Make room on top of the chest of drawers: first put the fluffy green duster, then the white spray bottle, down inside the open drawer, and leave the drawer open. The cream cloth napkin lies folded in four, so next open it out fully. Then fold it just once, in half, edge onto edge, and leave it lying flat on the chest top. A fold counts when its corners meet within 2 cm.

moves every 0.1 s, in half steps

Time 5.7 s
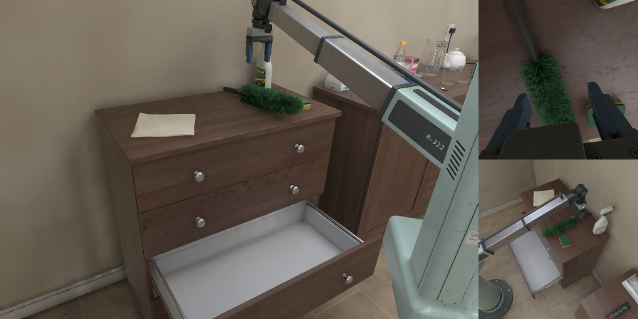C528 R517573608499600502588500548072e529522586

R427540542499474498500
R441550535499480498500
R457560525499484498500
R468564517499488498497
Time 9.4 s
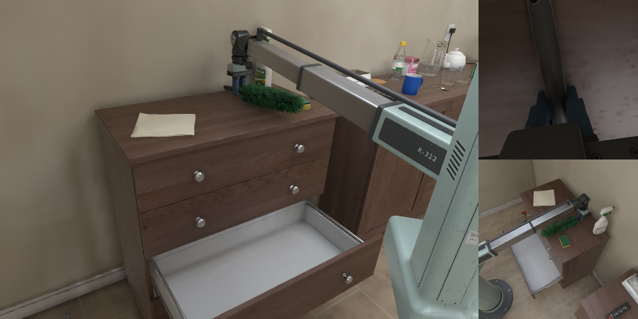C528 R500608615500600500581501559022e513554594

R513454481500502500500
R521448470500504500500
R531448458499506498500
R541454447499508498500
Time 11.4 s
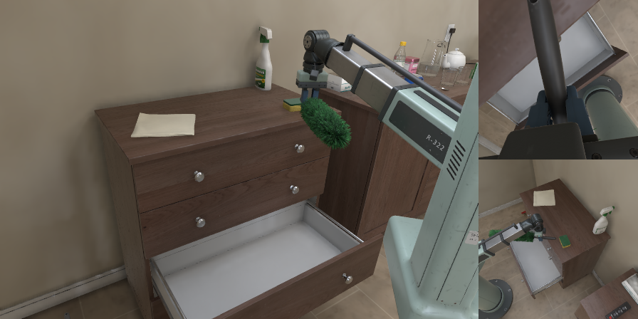C528 R563598535500600500600500502022e572546515

R558542441499524498500
R550558456499526498500
R545572469500528500500
R541588483500530500500
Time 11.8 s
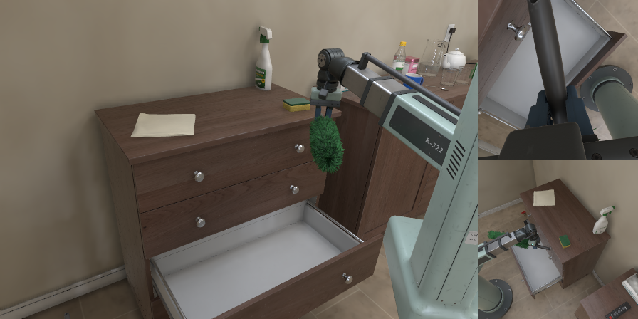C528 R573611526501600500598500482022e582557505

R534600492500532500500
R529606500500532500500
R525608501500534500500
R523610502500534500500
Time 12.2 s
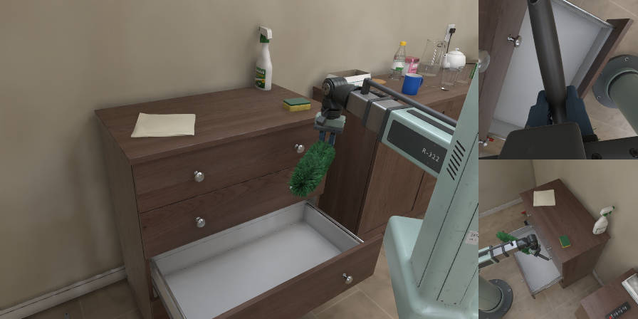C528 R579634526501600500591499459022e588576503

R521612501500534500500
R516610501498534501500
R512612501500534500500
R504612500500534500500
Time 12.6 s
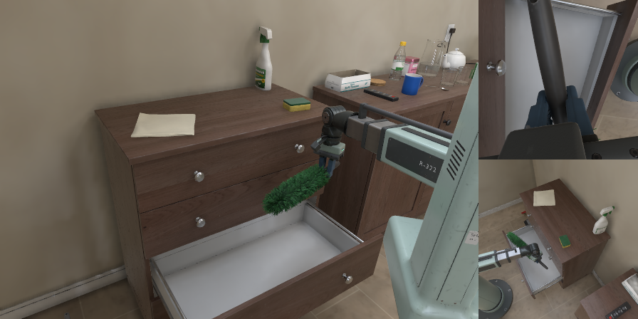C528 R582659526501600500578499437022e591596503

R502612499500534500500
R500614500500534500500
R501612502501530502500
R499614503501524502500
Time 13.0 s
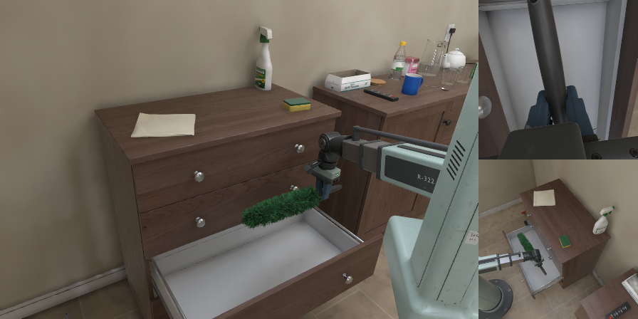C528 R582683526500600500561500421022e591616504

R497614504500520500500
R495610504500514500500
R496614506498510501500
R496612506
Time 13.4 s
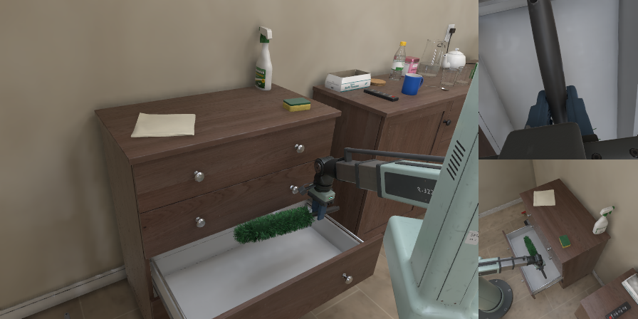C528 R582707528500600499553499415022e590638506

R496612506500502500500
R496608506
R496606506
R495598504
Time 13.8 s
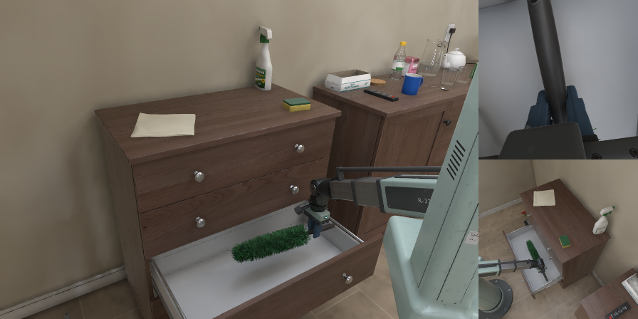C528 R581731529501600500553499415022e589659508

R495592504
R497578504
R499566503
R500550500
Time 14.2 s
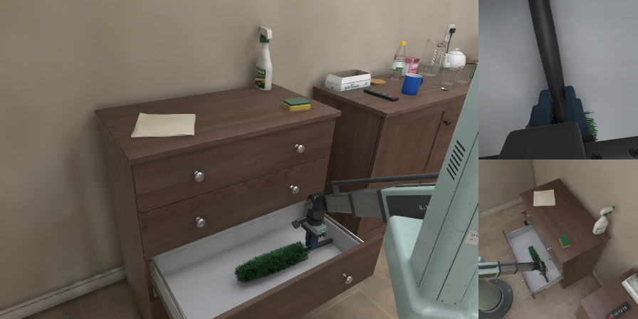C528 R580747530500600500553500415012e588674510

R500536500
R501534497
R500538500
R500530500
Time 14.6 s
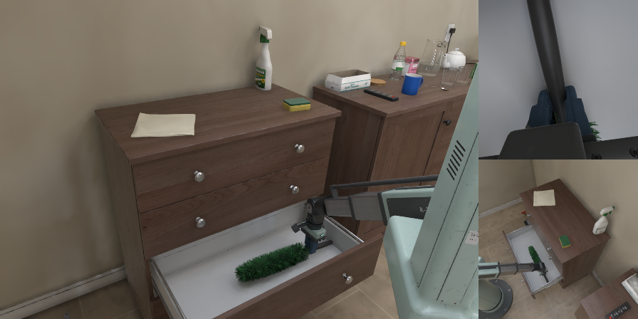C528 R580751529500600500553500415020e588679510

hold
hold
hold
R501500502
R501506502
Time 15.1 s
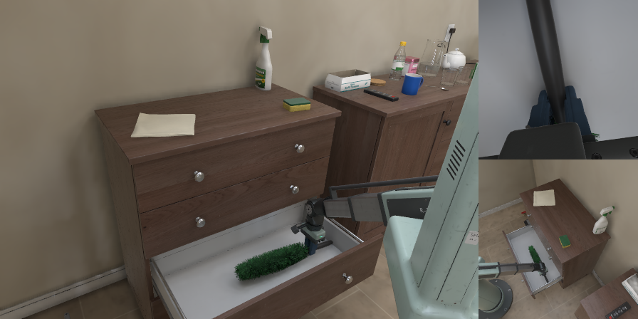C528 R580752529500600499553499415019e588680511

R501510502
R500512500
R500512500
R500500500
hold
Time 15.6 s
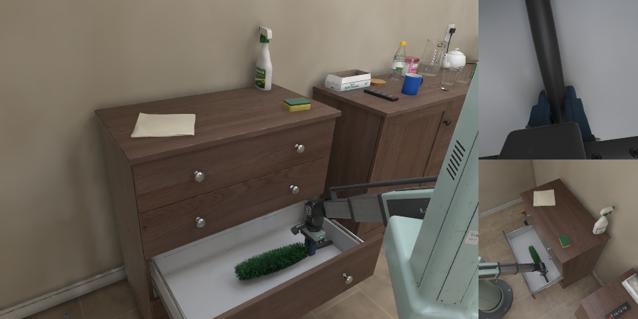C528 R580753529501600500553499415019e588681511

hold
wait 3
R500500500500500500531
hold
hold
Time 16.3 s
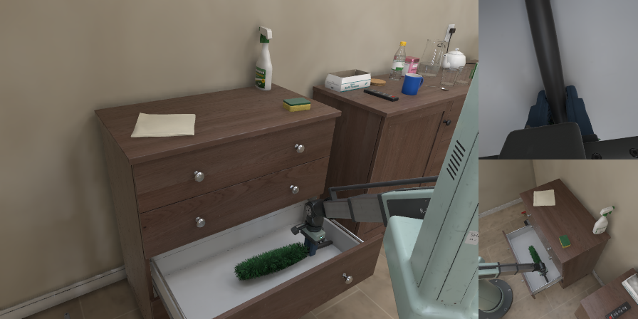C528 R580753529501600500553499415026e588681511

hold
hold
hold
hold
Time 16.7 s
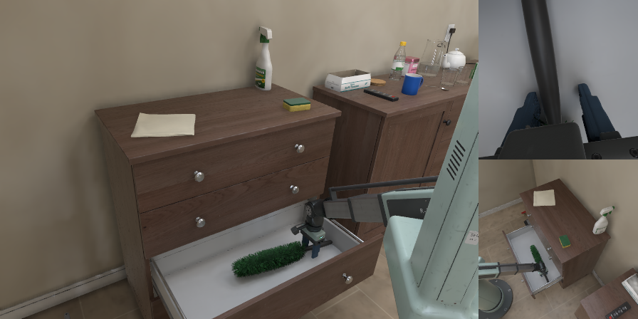C528 R580753529501600500553499415050e588681511

hold
hold
hold
R500490500
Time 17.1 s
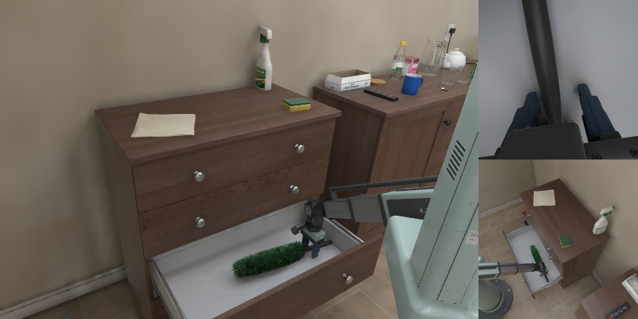C528 R580753529501600500553499415050e588681511

R500478500
R500464500
R500450500
R500432500500498500500
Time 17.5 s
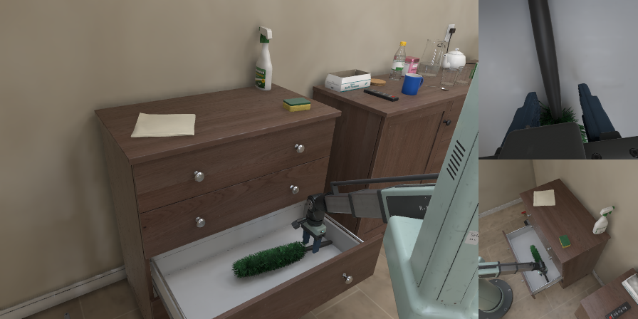C528 R580744529501600500553499415050e588675510

R501416502500496500500
R503402501500492500500
R503394501500490500505
R502386504500486500500
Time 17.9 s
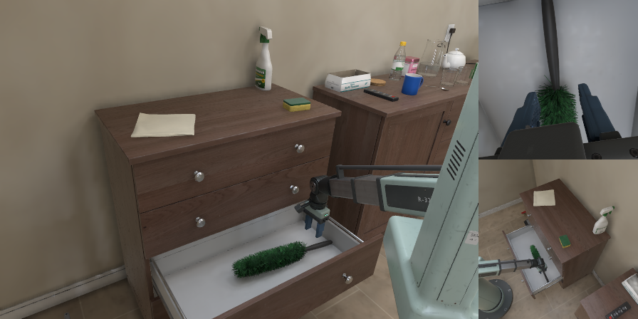C528 R581723530501600500558499418050e589657509

R502390504502482499508
R504388505502480499500
R504386505500478500504
R503388507500476500500
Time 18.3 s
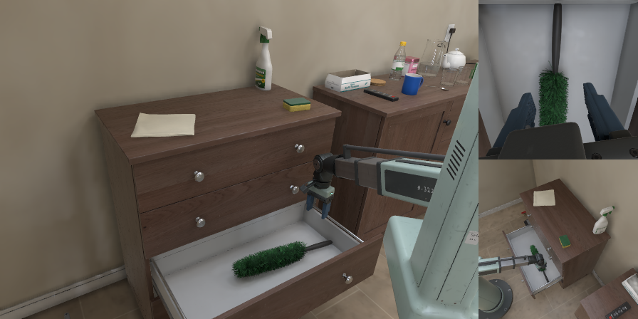C528 R581699531501600500570500428062e590636509

R503386507502474499503
R505390506502476499500
R505388506502476499504
R505390506502476499500
